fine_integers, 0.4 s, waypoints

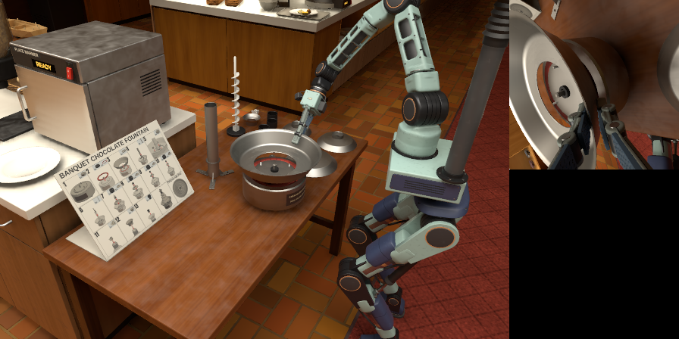R 436 -33 172, 19 63 -75, -18 -73 -66, 11. Base. Camera 151 1313 923, 27 -80 -54, -95 -33 1
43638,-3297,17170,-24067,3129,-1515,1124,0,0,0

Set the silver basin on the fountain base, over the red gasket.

43646,-3270,15818,-23831,3090,-1541,33,14,8,0
